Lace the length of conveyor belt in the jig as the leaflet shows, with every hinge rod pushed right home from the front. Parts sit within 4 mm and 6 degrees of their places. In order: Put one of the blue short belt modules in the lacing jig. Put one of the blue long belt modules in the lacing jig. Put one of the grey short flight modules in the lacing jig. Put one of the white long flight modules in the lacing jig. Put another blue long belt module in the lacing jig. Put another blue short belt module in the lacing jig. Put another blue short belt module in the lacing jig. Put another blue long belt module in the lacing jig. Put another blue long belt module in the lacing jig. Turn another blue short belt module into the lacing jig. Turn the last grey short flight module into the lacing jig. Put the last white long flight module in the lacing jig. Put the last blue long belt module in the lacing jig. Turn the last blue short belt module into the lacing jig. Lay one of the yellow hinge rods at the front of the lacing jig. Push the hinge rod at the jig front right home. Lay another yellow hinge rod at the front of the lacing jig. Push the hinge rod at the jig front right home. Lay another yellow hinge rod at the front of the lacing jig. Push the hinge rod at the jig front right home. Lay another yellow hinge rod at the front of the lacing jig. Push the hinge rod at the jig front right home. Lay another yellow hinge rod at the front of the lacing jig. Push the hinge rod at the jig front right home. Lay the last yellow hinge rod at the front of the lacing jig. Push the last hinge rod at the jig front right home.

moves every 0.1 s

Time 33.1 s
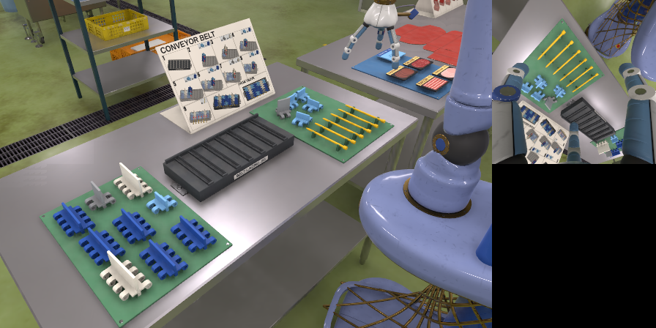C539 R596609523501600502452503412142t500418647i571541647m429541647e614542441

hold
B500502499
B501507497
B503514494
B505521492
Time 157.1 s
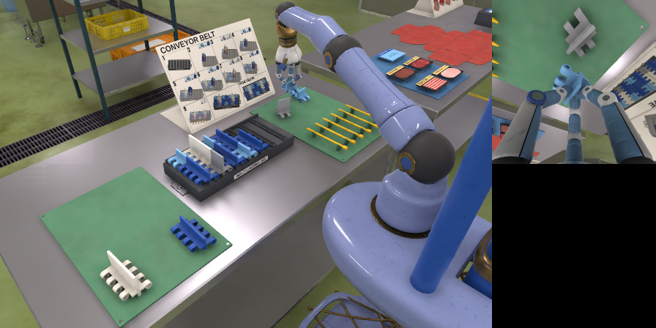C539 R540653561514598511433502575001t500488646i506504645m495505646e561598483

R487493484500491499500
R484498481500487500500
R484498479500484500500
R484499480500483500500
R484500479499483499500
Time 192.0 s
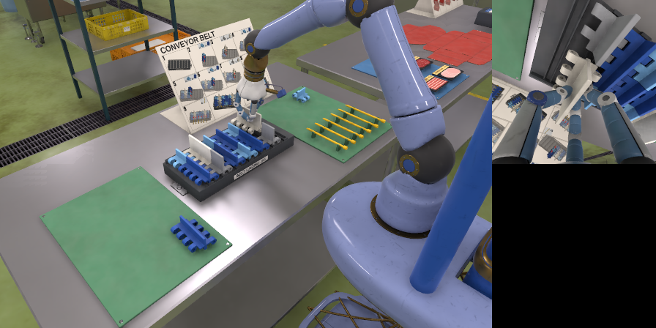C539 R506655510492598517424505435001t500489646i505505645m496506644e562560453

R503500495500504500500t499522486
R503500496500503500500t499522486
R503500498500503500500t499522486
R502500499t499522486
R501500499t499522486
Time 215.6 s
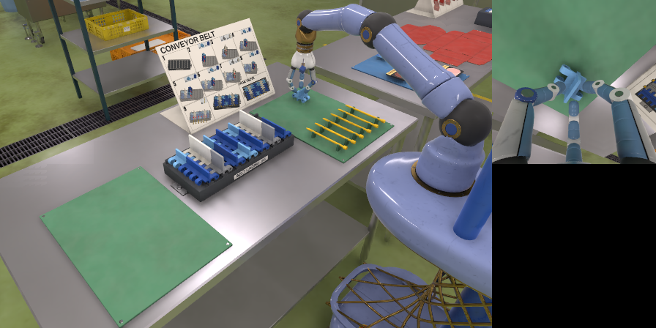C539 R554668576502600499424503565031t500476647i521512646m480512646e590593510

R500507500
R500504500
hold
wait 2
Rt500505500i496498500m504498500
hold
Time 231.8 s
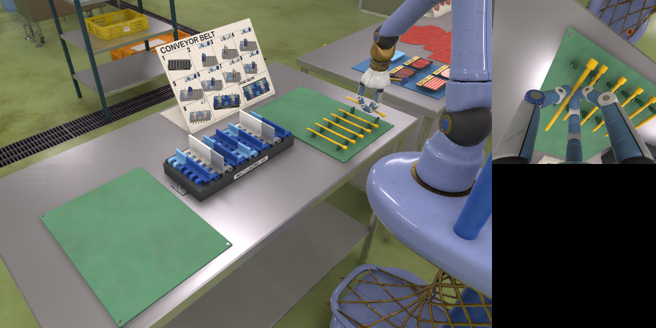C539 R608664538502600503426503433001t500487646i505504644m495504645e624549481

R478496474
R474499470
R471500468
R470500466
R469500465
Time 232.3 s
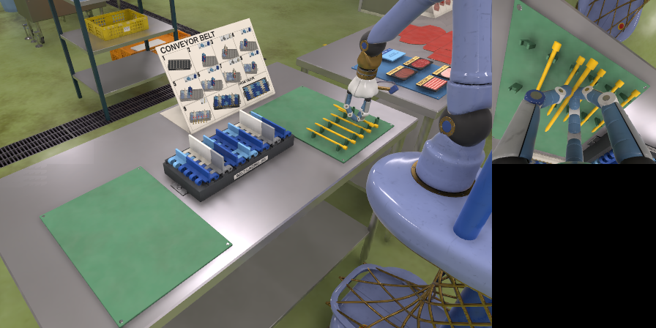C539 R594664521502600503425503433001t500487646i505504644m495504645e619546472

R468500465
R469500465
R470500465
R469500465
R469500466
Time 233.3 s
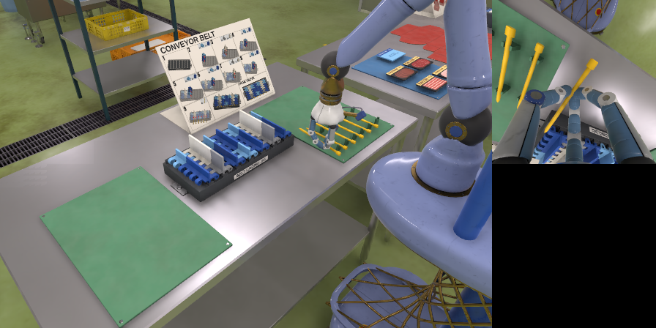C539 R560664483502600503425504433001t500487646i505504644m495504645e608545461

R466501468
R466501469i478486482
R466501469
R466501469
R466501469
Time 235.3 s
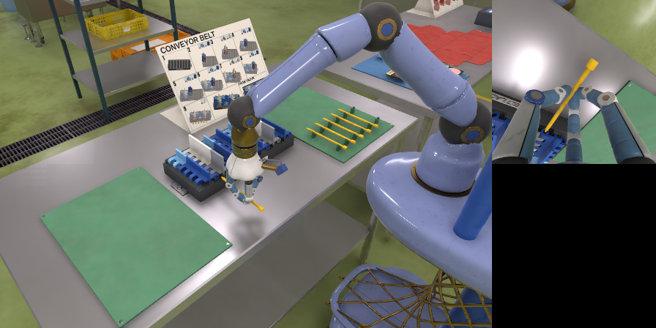C539 R503667430502600502426503433000t500487646i505504644m495503645e567569447

hold
R500500500
hold
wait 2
R498500502499499499500
R496501504498498498500
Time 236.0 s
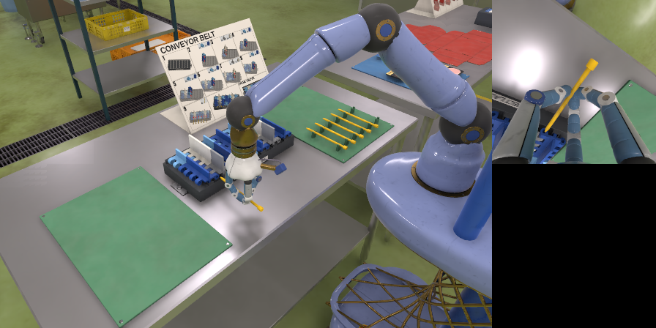C539 R502667430503600502426503433000t500487646i505504644m495503645e566570447

R496502505497498498500
R496502505497499498500
R497501504
R498501503
hold
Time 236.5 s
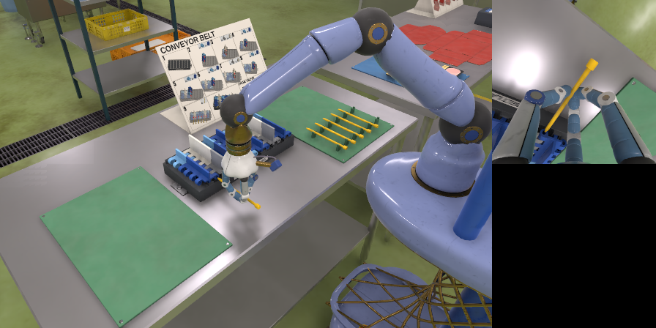C539 R500668432505600499427503431000t500487646i505504644m495503645e564572450

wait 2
R500499500
hold
R499499501501500500500
R498500502
R497500503
R497500504
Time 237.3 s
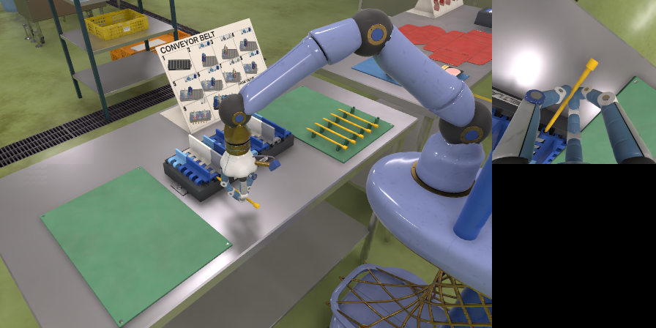C539 R499668433505600499427503431000t500487646i505503644m495503645e563573450

R497500504
R497499504
R496499504
R496500504
R497500504
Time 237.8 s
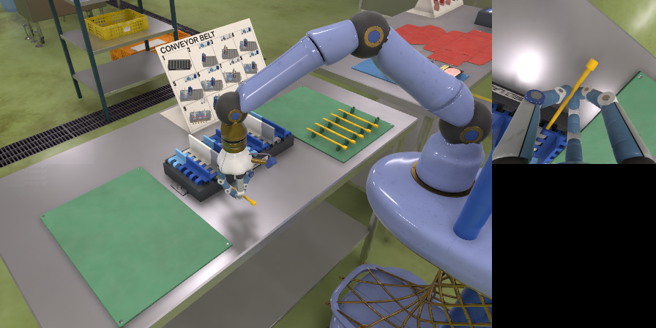C539 R497668435505600499427503431000t500487646i505503644m495503645e562575450

R497500503
R496500503
R496500504
R497499504
R497499504
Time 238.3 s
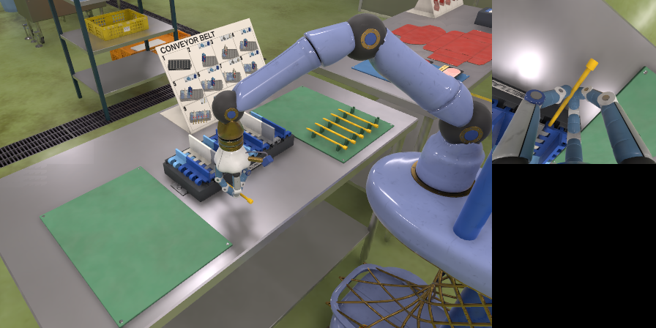C539 R495668437505600499427503432000t500487646i505503644m495503645e561576451

R496499504
R496500504
R496500504
R496500504
R497500504
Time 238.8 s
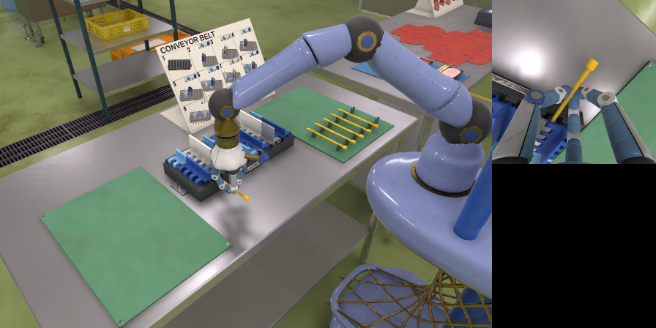C539 R493668440505600499427503432000t500487646i505503644m495503645e560578452

R497500504
R496499503
hold
hold
hold
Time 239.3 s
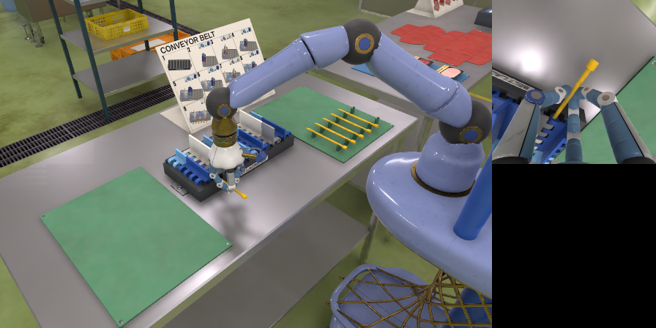C539 R492668441505600499427503432000t500488646i505503644m495502645e560579452

Rt500518489i481489484m521489483
Rt500505496i492497494m509497493
Rt500494501i506505501m495506500
Rt500491503i511508503m490509503
Rt500492503
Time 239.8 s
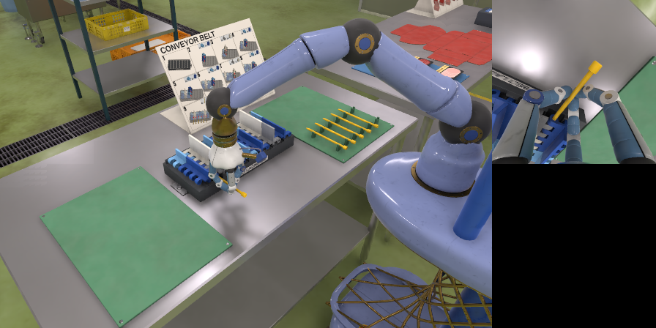C539 R492668441505600499427503431008t500486645i510505644m491505644e560579452

Rm493504502
hold
hold
hold
hold
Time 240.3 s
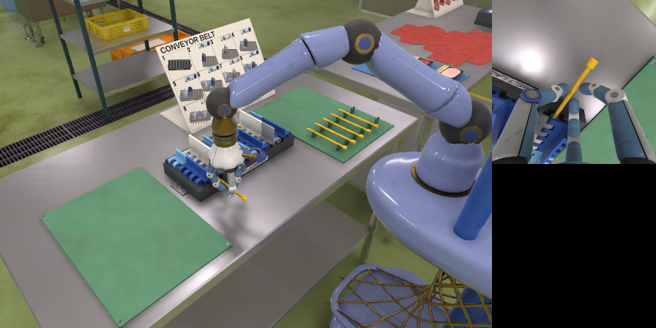C539 R492668441505600499427503431021t500482647i516509646m484509646e560579452

R500493501
R500486500m501500500
R502482498500499501500
R505481496502498501500t500504500i498499500m502499500
R510486492505494503500t500505500i496498500m504498500
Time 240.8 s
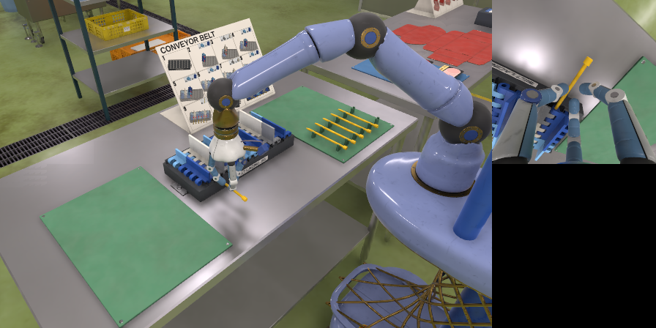C539 R492662440504600500428503431020t500482647i516509646m485509646e562575452

R513493488508490505500t500506500m504498500
R515497486510488506500t500506500i496498500m504497500
R516499485510487506500t500506500i496498500m504497500
R517500484510487506500t500506500i496498500m504497500
R517500485510488506500t500506500i496498500m504498500
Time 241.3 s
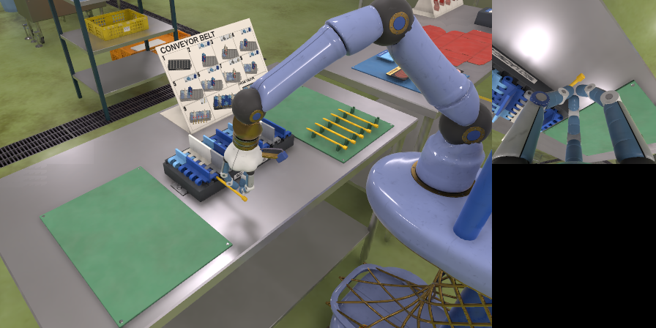C539 R500659433491598517444509417004t500492647i510506647m491505647e571564443

R516500485510488506500i496497500m505498500
R515502485510488506500i496497500m505497500
R513507488511488506500t500502499m503498499
R511513490510489506500t500508496i492495495m509494495
R507517494507492504500t500512493i486492491m514491490
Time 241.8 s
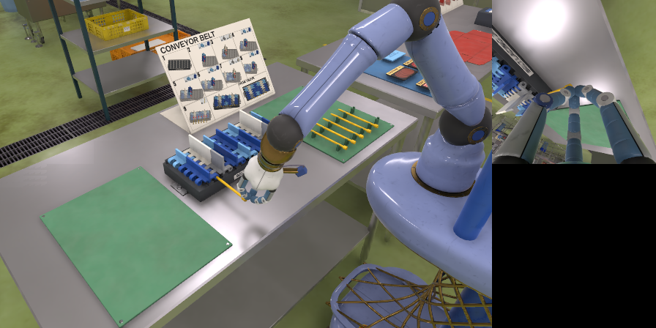C539 R507662427474592531462520410000t500494648i507504648m493504648e578559433

R502517498504495502500t500520487i477486482m524486481
R498513502t500524484i473484477m528483476
R497508504
R497503503
hold
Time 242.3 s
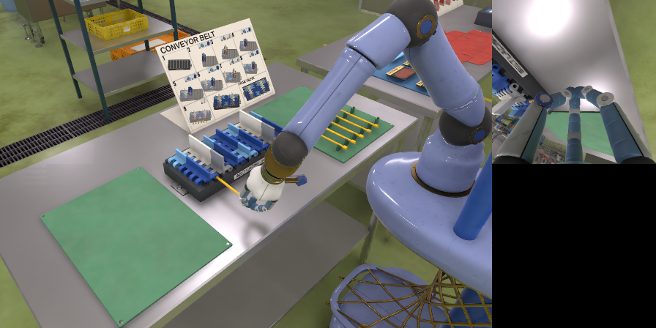C539 R506668427471590533466523409000t500496647i506504646m495504647e576561431

hold
hold
R500499502
R499500503
R497500504
R496500505
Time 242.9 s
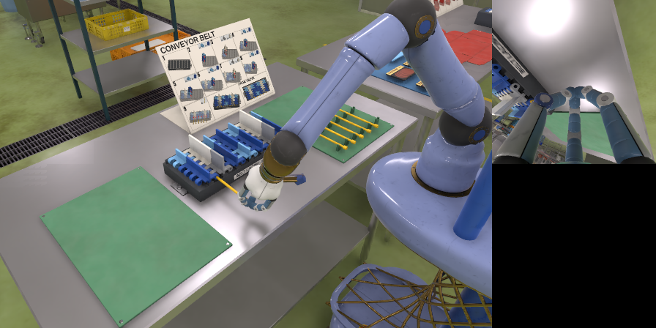C539 R506668428471590533466522409000t500496647i506504646m495504647e575561431

R497500505
R497500504
R496499504
R496499504
R497499504t500520487i476485481m524485480
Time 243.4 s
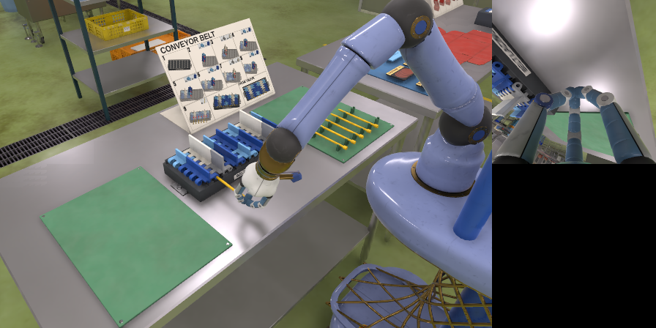C539 R504668431471590533466522409000t500496647i506504646m495504647e574562433

R497499504t500516490i481488486m520487485
R497499504t500511494i487492492m513491491
R496499504
R496499504t500512493i487491491
R497500504i486491490m514490490
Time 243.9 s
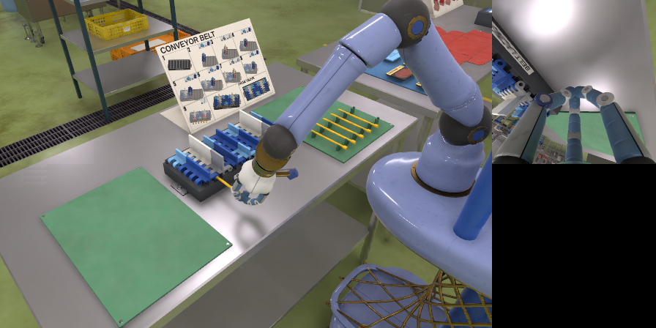C539 R502668433471590533466522409000t500495647i506504647m494504647e574562434

R497500504t500513493m515490490
R496499504t500513492i485491489m516490489
R497499504t500515491i482489488m518488487
R497499504t500517490i481488486m520488485
R496499504t500518489i480487485m521487484
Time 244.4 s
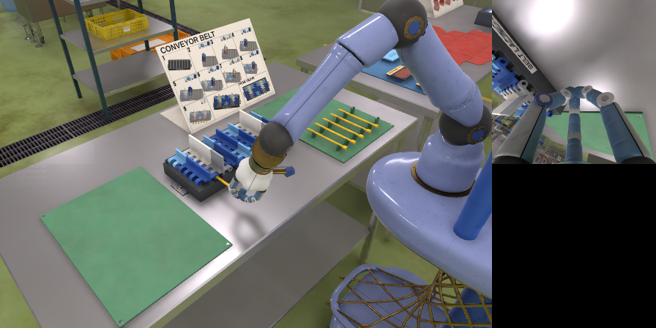C539 R500668435471590533466522409000t500495647i506504646m494504647e573563435

R496499504i479487484
R497499504m522486483
R497499504t500519488i478487483
R497499504t500520487i477486482m524485481
R497500504t500522485i475484479m526484478
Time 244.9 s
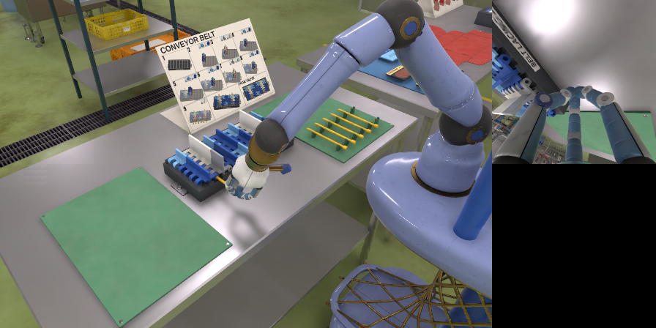C539 R498667437471590533466522409000t500495647i506504646m495504647e572564436

R496500504t500523485i474484478m527483477
R496499504
R496499504
R497500504
R497500504
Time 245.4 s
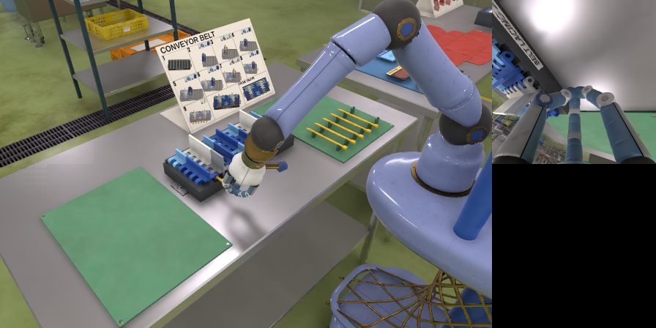C539 R496667439471590533466522409000t500496647i506504646m495504647e571564437

R497500504
R496500504
R496500504
R496500504
R497500504
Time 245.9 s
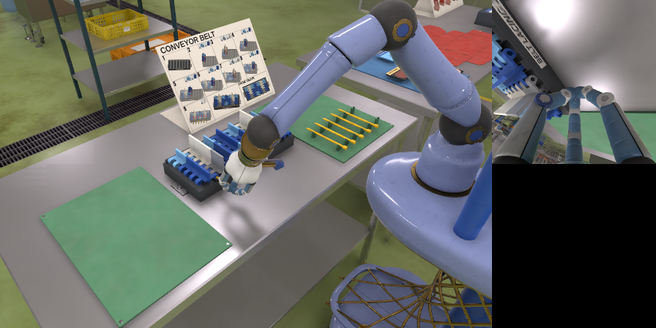C539 R494667441471590533466522409000t500496647i506504646m495504647e570565438

R497500504
R496499504
R496499504
R496499504
R497500504
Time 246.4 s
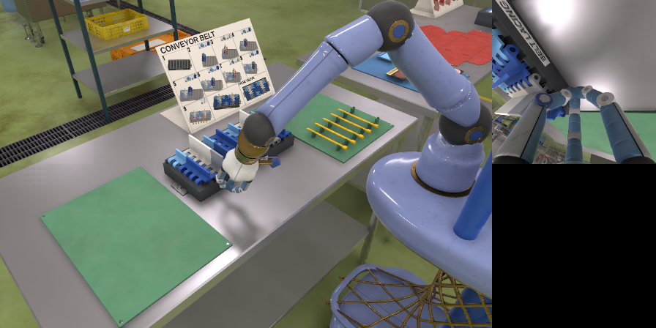C539 R492667444471590533466522409000t500496647i506504646m495504647e569566439

R497500504
R497500504
R496500504
R496500504
R496499504
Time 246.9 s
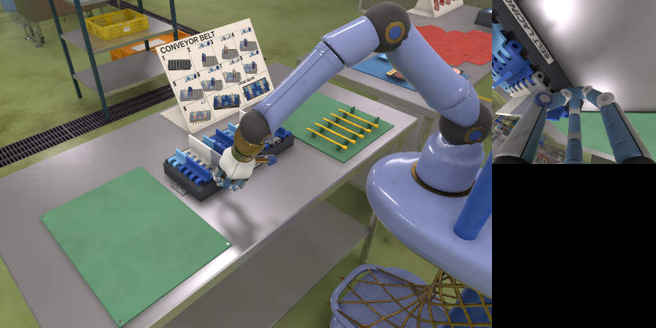C539 R490667446471590533466522409000t500496647i506504646m495504647e568567441

R497499504
R497500504
R496500504
R496500504
R496500504
